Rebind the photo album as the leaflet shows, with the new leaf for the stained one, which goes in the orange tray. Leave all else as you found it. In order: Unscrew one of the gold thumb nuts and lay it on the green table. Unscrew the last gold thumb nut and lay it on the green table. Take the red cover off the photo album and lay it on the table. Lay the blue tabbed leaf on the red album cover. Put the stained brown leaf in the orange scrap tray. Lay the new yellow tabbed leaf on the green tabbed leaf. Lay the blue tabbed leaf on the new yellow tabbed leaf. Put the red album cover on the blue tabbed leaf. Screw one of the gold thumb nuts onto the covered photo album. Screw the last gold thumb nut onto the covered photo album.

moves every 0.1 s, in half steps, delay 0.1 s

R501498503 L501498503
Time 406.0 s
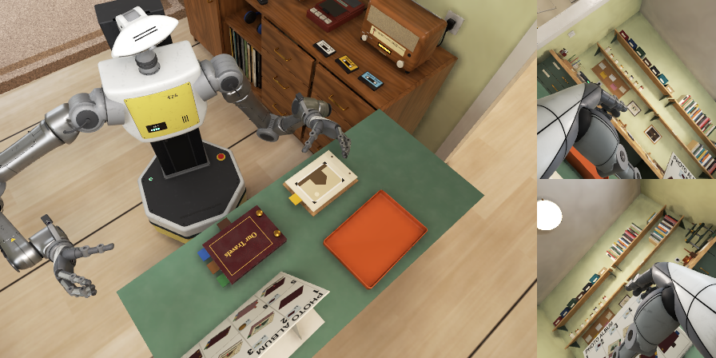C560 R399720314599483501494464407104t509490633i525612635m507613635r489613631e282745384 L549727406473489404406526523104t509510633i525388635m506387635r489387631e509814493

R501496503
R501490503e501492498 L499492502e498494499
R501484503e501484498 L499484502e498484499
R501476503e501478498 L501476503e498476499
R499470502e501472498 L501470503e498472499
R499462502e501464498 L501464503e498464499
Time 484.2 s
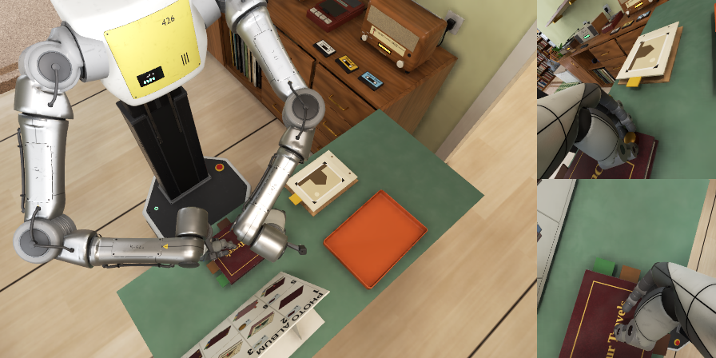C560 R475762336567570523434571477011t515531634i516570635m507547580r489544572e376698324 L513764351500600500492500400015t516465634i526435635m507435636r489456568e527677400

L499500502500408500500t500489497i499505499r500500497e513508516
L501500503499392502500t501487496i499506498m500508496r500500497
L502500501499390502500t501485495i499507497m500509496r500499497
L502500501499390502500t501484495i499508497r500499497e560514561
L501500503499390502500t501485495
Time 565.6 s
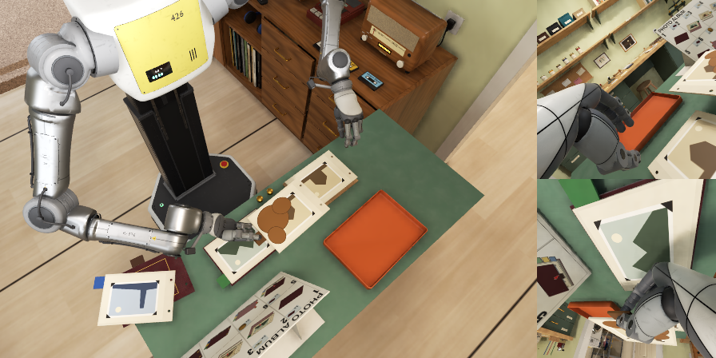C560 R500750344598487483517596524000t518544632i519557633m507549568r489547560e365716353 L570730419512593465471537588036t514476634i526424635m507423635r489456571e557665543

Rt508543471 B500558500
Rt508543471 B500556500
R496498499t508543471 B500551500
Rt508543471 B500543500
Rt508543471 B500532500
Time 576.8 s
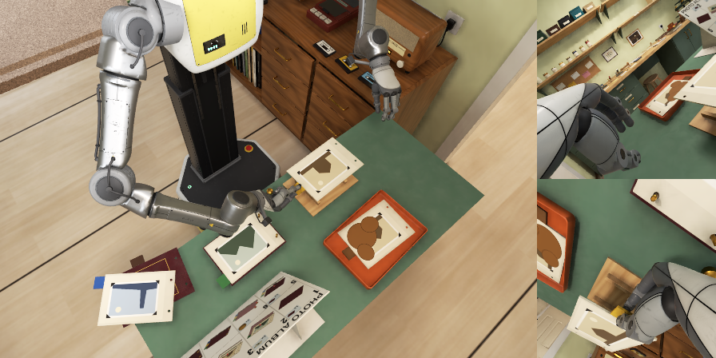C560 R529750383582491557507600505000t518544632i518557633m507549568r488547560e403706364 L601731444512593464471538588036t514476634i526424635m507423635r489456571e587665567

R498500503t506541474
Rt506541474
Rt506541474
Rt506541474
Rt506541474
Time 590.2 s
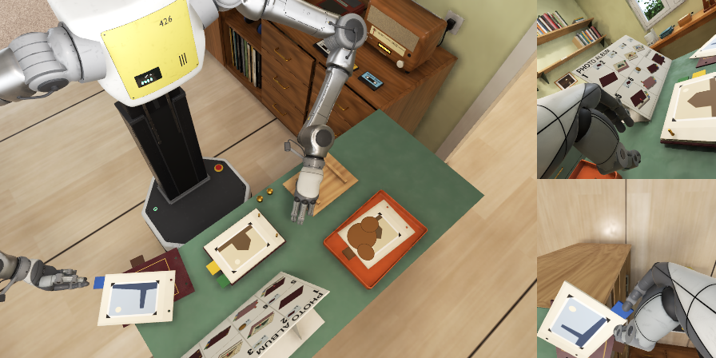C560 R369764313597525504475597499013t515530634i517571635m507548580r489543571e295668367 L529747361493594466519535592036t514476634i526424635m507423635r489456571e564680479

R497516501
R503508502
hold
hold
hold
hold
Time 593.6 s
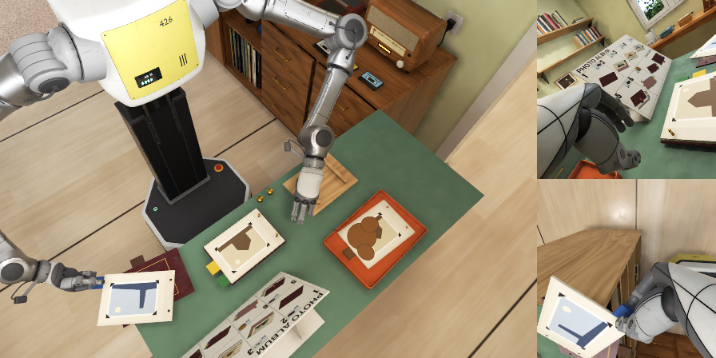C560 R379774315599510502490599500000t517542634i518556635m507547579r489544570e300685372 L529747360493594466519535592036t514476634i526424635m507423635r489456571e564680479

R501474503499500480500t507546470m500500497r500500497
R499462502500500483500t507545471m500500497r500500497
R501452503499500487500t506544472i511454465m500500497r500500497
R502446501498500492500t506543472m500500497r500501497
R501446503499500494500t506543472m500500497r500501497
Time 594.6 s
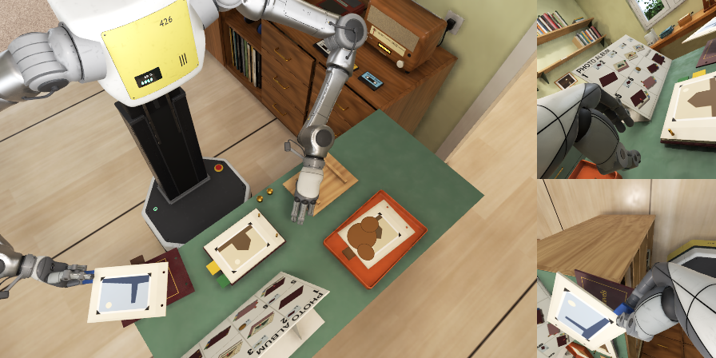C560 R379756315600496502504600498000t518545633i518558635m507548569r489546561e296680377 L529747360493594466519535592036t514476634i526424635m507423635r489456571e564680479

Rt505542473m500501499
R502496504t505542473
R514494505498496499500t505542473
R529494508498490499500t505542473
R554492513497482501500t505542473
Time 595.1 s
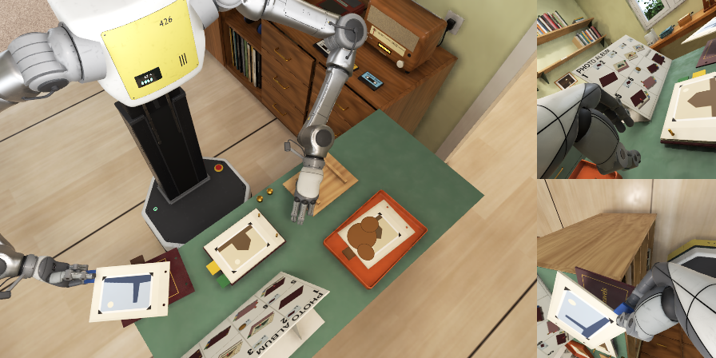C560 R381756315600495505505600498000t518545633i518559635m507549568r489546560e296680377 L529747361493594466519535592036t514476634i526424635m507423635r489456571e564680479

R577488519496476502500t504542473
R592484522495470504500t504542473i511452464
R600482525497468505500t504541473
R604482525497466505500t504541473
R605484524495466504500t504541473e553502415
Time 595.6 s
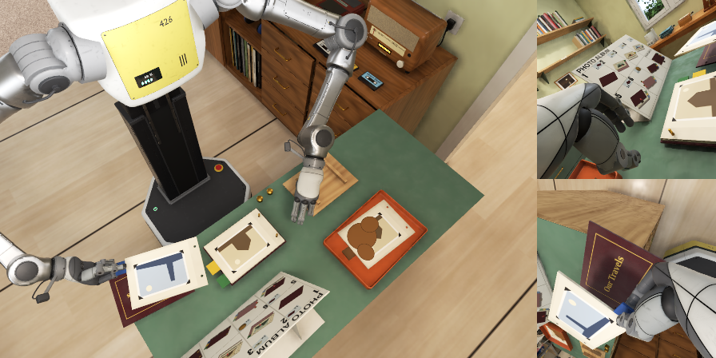C560 R405753322596498530503600496000t518546633i518559635m507549567r489546560e302681363 L529747360493594466519534592036t514476634i526424635m507423635r489456571e564680479

R605482524495466504500t504541474e562506417
R604482525495466504500t504541474
R603486527495472504500t504541474
R600490525497478505500t504541474
R596494527498486503500t504541474
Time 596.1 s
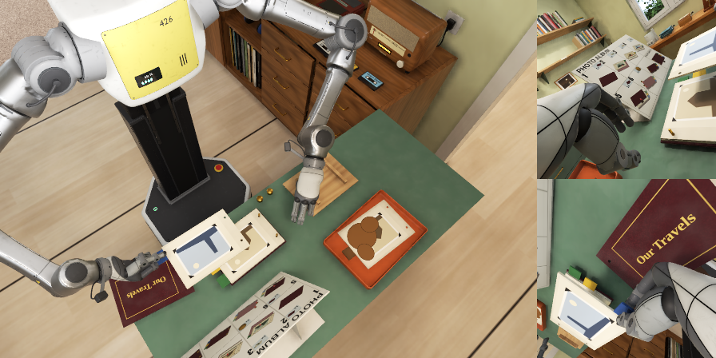C560 R432750329583503555502600493000t518546632i518559635m507549567r489546560e319685343 L529747360493594466519534592036t514476634i526424635m507423635r489456571e564680479

R590498525t504541474
R580500526498498499500t503541474
R570500521498498499500t503541474
R550500515t503541474i511451463
R531498512t503541474
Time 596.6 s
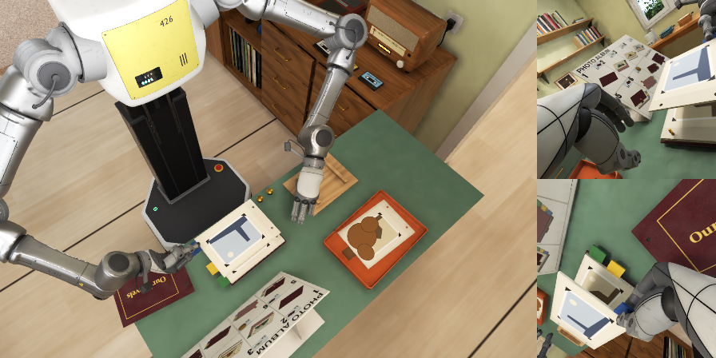C560 R453750335580503560501600492000t518546632i518559635m507549567r489546560e335692334 L529747361493594466519535592036t514476634i526424635m507423635r489456571e564680479

R513498506t503541474
R503498502t503541474
Rt503541474
Rt503541474
Rt503540474
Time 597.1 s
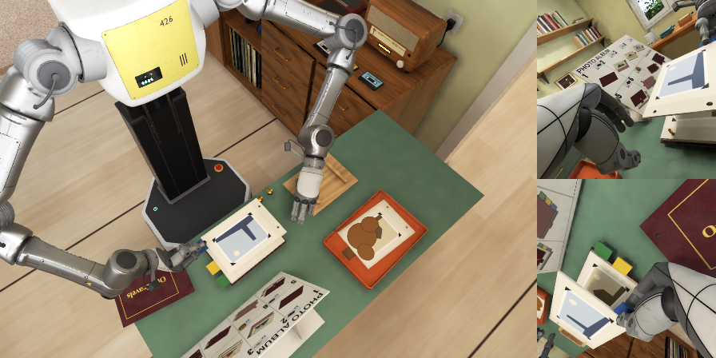C560 R458750336580504560501600492000t518546632i518559635m507549567r489546560e338693333 L529747361493594466519535592036t514476634i526424635m507423635r489456571e564680479

Rt503540475
R497498501t503540475
R497500501t503540475
Rt502540475
Rt502540475
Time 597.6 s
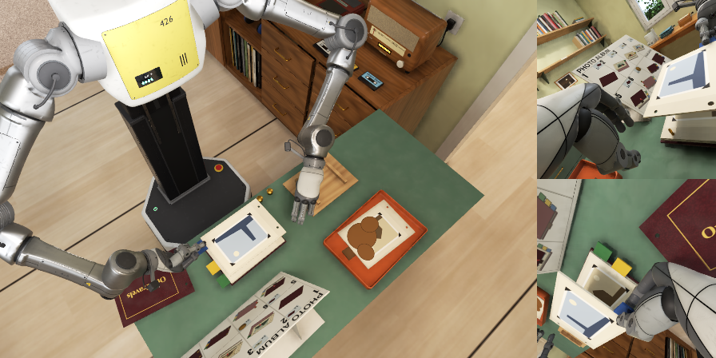C560 R457750336580504560501600492000t518546632i518559635m507549567r489546560e338693333 L529747361493594466519535592036t514476634i526424635m507423635r489456571e564680479

Rt502540475
Rt502540475
R498502503t502540475
R498510503t502540475
R501522503t502540475
R501536503501502498500t502540475
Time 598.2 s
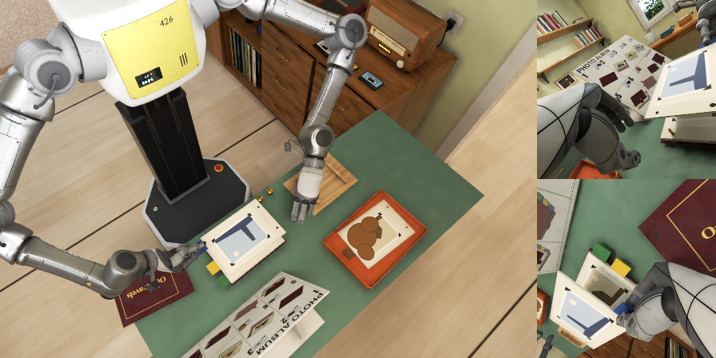C560 R457752336580504559501600492000t518546632i518559635m507549567r489546560e338694334 L529747361493594466519535592036t514476634i526424635m507423635r489456571e564680479

R499542504t502540475
R498536503501500498500t502540475i511451462
R498526503t502540475
R499518502t502540475
R499510502t502540475
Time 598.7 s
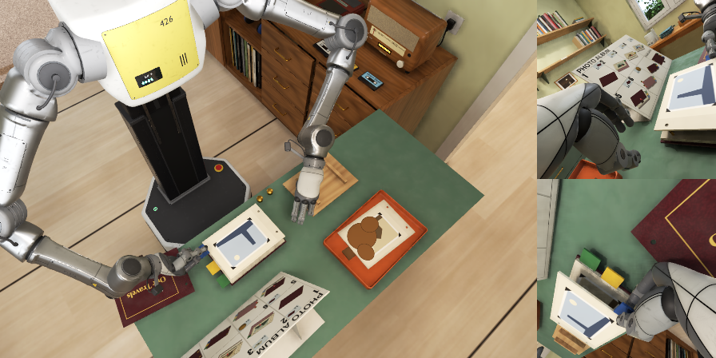C560 R457761336580502559502600493000t518546632i518559635m507549567r489546560e341701337 L529747361493594466519535592036t514476634i526424635m507423635r489456571e564680479

R497508501t501540475
R498504499497502501500t501540475
R502500501496500502500t501540475
R503498502499500502500t501540475
R503498502t501540475
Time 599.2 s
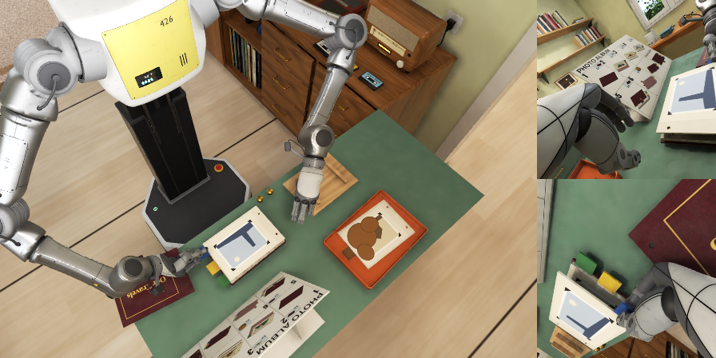C560 R457764336581504559501600492000t518546632i518559635m507549567r489546560e341701338 L529747361493594466519535592036t514476634i526424635m507423635r489456571e564680479

R502498504500500500500t501540475
R501496506t501540475
R498496506497500501500t501540475
R497498505t501540475
Rt501540475
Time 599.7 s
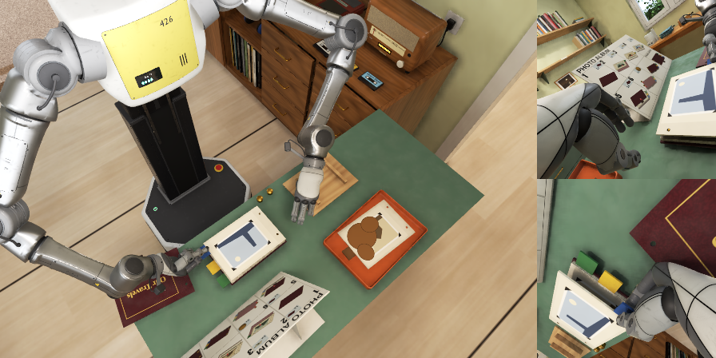C560 R457764337581505559500600491000t518546632i518559635m507549567r489546560e342701337 L529747360493594466519535592036t514476634i526424635m507423635r489456571e564680479

R496498502500500500500t501540475
R496498499t501540475i511450462
R497500498t501540475
R501498498499500502500t500540475
R502496501498500503500t500540475
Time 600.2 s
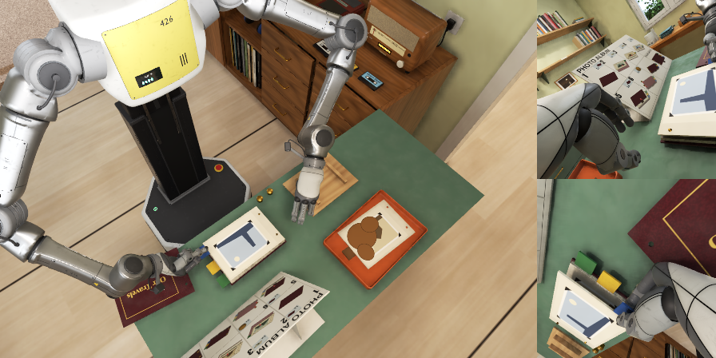C560 R457764336581506559500600491000t518546632i518559635m507549567r489546560e341700337 L529747361493594466519535592036t514476634i526424635m507423635r489456571e564680479

R502496504498500503500t500540475
R502500504496500502500t500540475i511450461
Rt500540475
Rt500540475
R499498502t500540475
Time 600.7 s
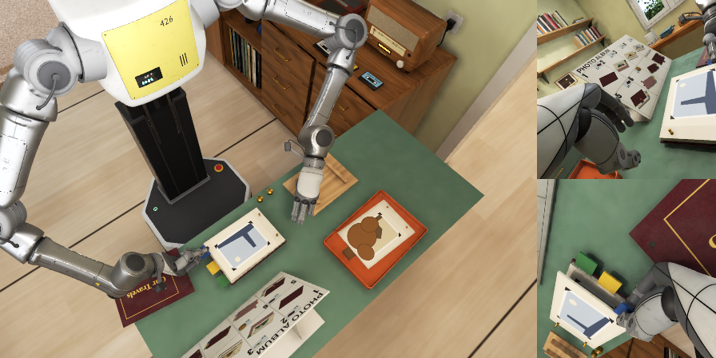C560 R457764336581510559497599488000t518546632i518559635m507549567r489546560e342699335 L529747361493594466519535592036t514476634i526424635m507423635r489456571e564680479

Rt500540475
Rt500540475
R499500502502500501500t498522490i505471485
R499500502501500503500t500500501i500499500
R499500502500500507500t500500499i500501500
R499502502498500513500t500501499i500502500
R499506502495502521500t500502499i500499499
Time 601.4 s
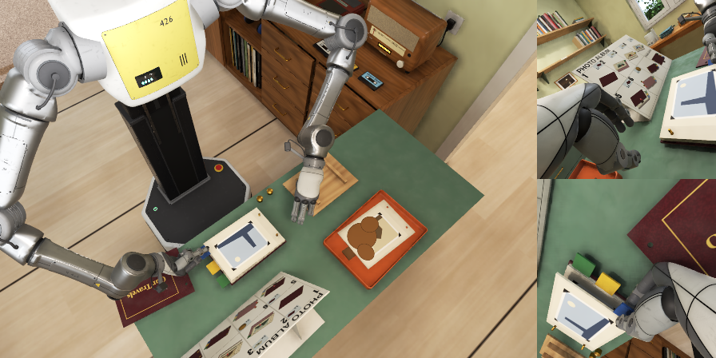C560 R457765336580513558492599489000t517543633i518561635m507549567r489546560e342698334 L529747361493594466519535592036t514476634i526424635m507423635r489456571e564680479

R499506502492502526500
R501506503485500529500t499496500i499503500
R501506503481498528500t498488500i499510500m500499505r500498505
R501506503481498528500t498487501i498514501m500500505
R501506503481500528500t498490501i497518502m500500506r500499506e550464459
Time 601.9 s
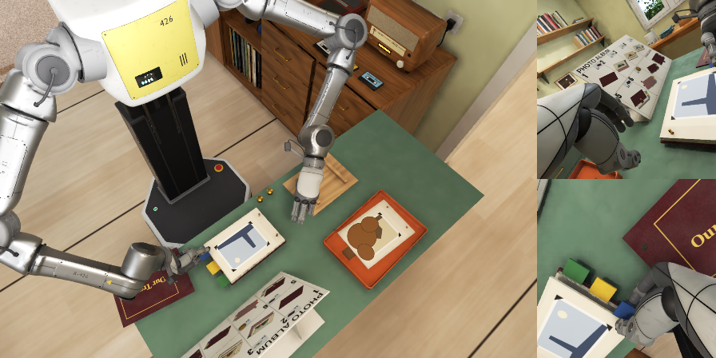C560 R457768336575538554469592477001t516536633i518559632m507548570r489545563e349688324 L529747361493594466519535592036t514476634i526424635m507423635r489456571e564680479

R501506503483500525500t500497501i497520504m500500503r500499506
R502502501488498518500t500501500i498514503m500497505r500499506
R501504503494498513500i497516504m499498505
Ri498508502
Ri499505501m500500502
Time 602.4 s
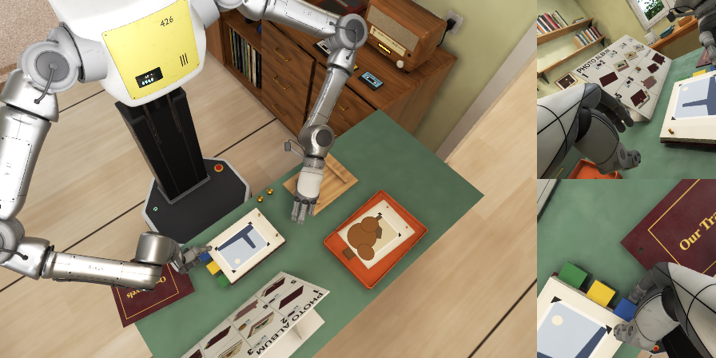C560 R457769336567556549455583467011t515531634i516571635m507546578r489543571e358682317 L529747361493594466519535592036t514476634i526424635m507423635r489456571e564680479

R501502503500500500500i499505501m500501502
hold
Ri499505502
R497502501
R494502498
R486500493
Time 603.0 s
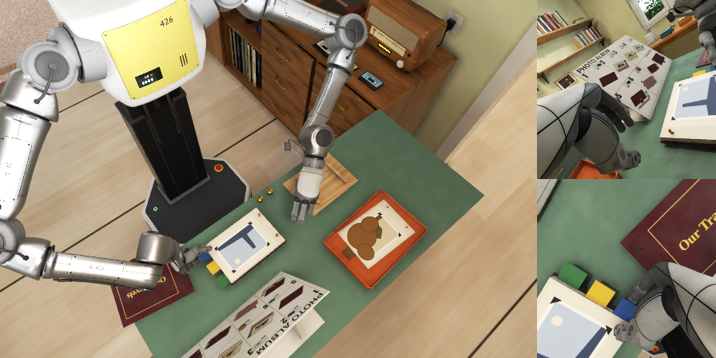C560 R457769336567556549455583467011t515531634i516570636m507547580r489543571e358681317 L529747361493594466519535592036t514476634i526424635m507423635r489456571e564680479

R474496485
R465488481
R458478481501504498500i500505500
R451472483501510498500i500499499
R444476493501518498500i500495499
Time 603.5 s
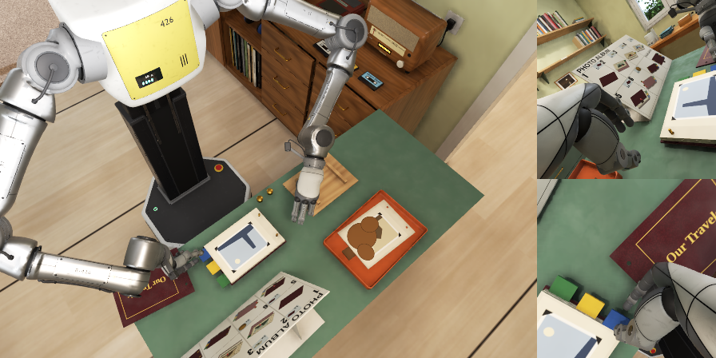C560 R450767332568556548454583468013t515531634i516575637m507547580r489543571e351677317 L529747360493594466519535592036t514476634i526424635m507423635r489456571e564680479

R438484501501526498500i500495499
R432492507501532498500
R430498510499536497500
R429500512499536497500
R430498513502534497500t500502499i501496499
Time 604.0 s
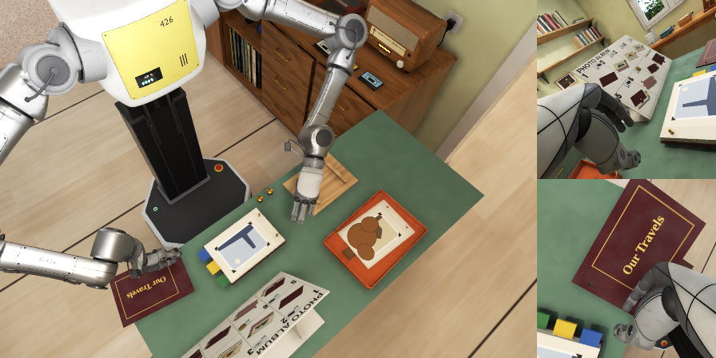C560 R433763331579555529449584481011t515531634i516570635m507547580r489543571e335669322 L529747361493594466519535592036t514476634i526424635m507423635r489456571e564680479

R428500513502534494500t500500501i500499500
R426502512501534488500i500501500
R424502511499532484500t500499501
R423502513499530480500t500499500i500502500
R420504513499528477500
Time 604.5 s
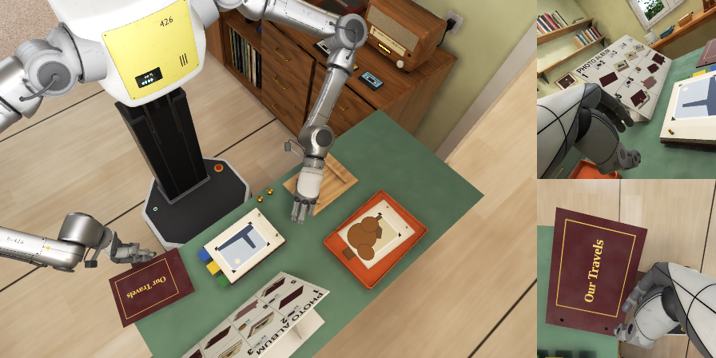C560 R414763332588547502453588497011t515531635i517570635m507547580r489543571e318661332 L529747360493594466519535592036t514476634i526424635m507423635r489456571e564680479

R420504513497526476500
R426506512497524476500
R440512510499522480500t500499500
R459520506497516486500
R479522502498510492500
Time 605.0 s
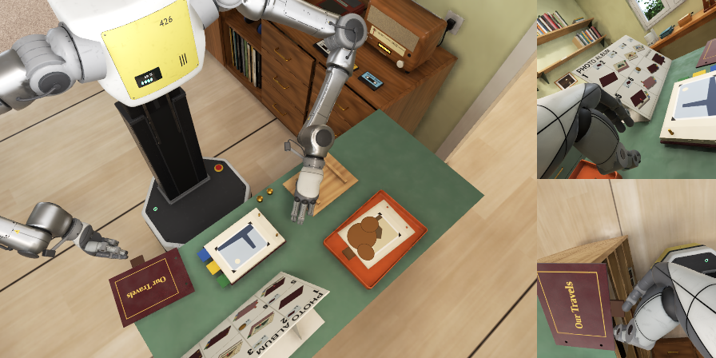C560 R394765334594528480473596506012t515530634i517571635m507547580r489543571e304658347 L529747361493594466519535592036t514476634i526424635m507423635r489456571e564680479

R496518502
R503512502
hold
hold
hold
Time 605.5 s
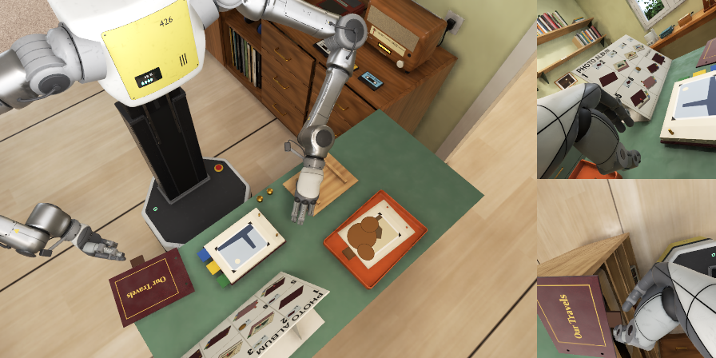C560 R392769334594524476476597506013t515530634i517571635m507547580r489543571e302663351 L529747360493594466519535592036t514476634i526424635m507423635r489456571e564680479

hold
R506510502
R511520502498500499500
R519526501498500496500
R526528501499500494500t500502500i499500500
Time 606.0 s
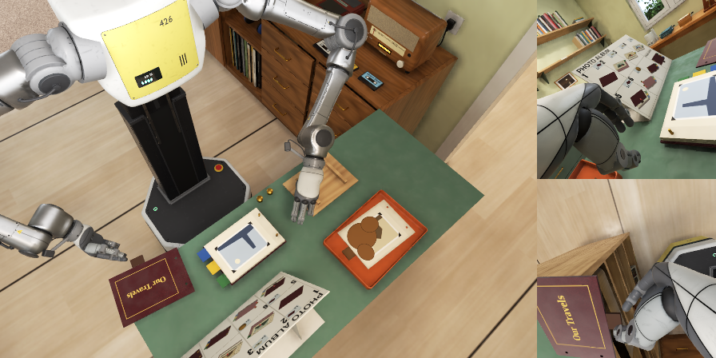C560 R393771334594524475477597506013t515530634i517571635m507547580r489543571e303665351 L529747360493594466519535592036t514476634i526424635m507423635r489456571e564680479

R534520497497500491500t501504499i500499500
R536510493496500488500t501510498i501493499m500500498r500500499
R529504496496500488500t500501500i500498500m500499500r500500501
R519502496498500492500t500505499i500495499m500500499r500500499
R510500500499500494500t499496501i499502501m500500501r500500501
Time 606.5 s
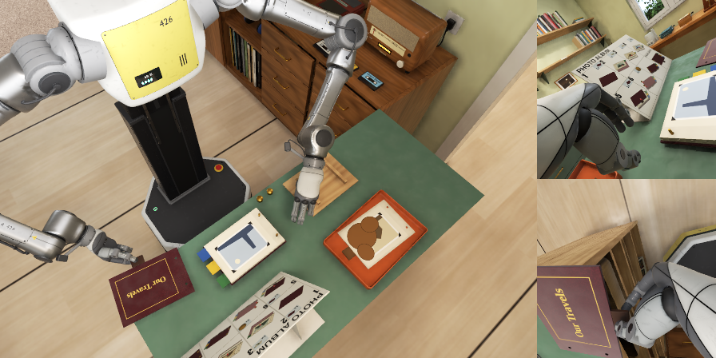C560 R401776332596514475486599503004t516536633i517566635m507547579r489543571e307675351 L529747360493594466519535592036t514476634i526424635m507423635r489456571e564680479

hold
R501498503
Rt500501500i500498500
Rt501505500i501494500
R499498502
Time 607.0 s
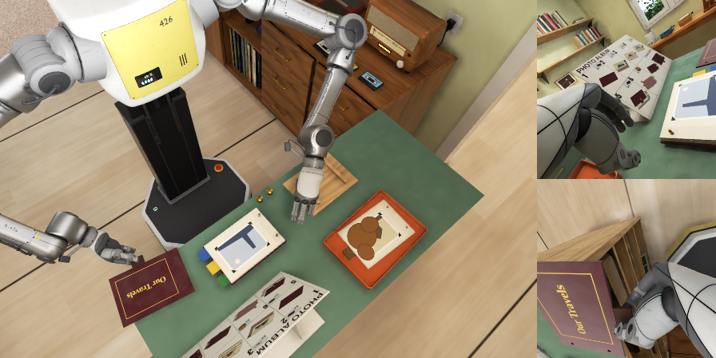C560 R403776332596512475489599503008t516533634i516568636m507547580r489543572e307677351 L529747360493594466519535592036t514476634i526424635m507423635r489456571e564680479

Rt501504500i501494500
Rt501504500i501494500
Ri500494500
Rt500504500i500494499
Rt501513495i502486494m500500499r500500499
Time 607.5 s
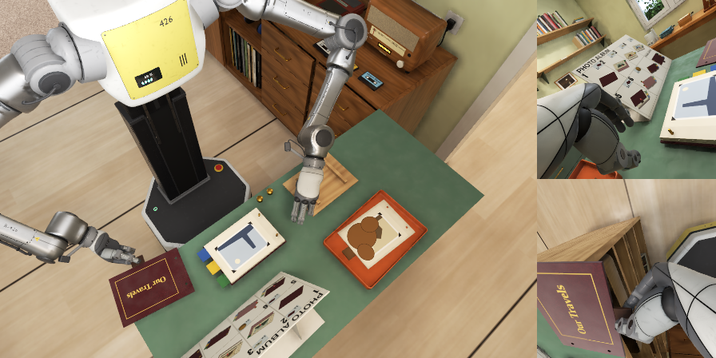C560 R403776332596512475489599503000t517539634i518559636m507547580r489543572e307676351 L529747360493594466519535592036t514476634i526424635m507423635r489456571e564680479

Rt504532485i507468482m500500497r500500497
Rt507546471i511456467m500500496
Rt507546470i511455466r500500497
R499494502499500497500t507547469i511454465m500500497r500500497
R499490502497500493500t506545471m500500497r500500497
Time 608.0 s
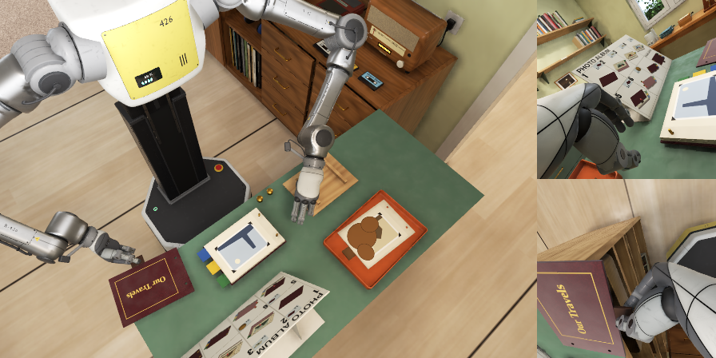C560 R403776332596512475489599503000t517543633i518556635m507547577r489543569e307676351 L529747360493594466519535592036t514476634i526424635m507423635r489456571e564680479

R498482503494500488500t506543472i512451464m500500497r500500497
R499474502492500483500t506542472i512451463m500500497r500501497
R501462503492500483500t506542473m500500497r500501497
R501452503494500488500t505542473i512450463m500500497r500501497
R501446503496500492500t505541474m500500497e481474514
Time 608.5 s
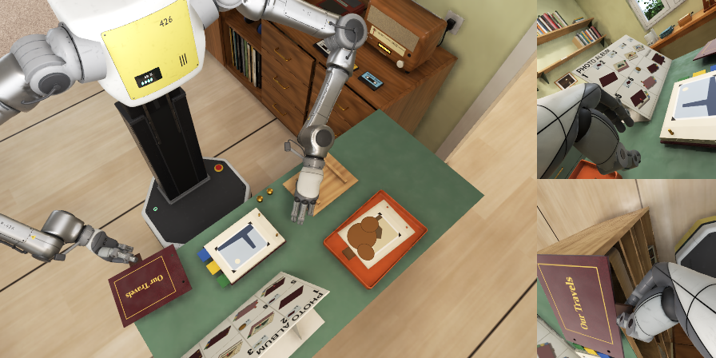C560 R403769332597500475500600499000t518546632i517560635m507547572r489544563e305675353 L529747360493594466519535592036t514476634i526424635m507423635r489456571e564680479

R501444503496500495500t505540474i512449462m500501497r500501498
R499456502t505540474
R501472503t505540474m500501499r500502499
R501486503t505540474
Rt504540475
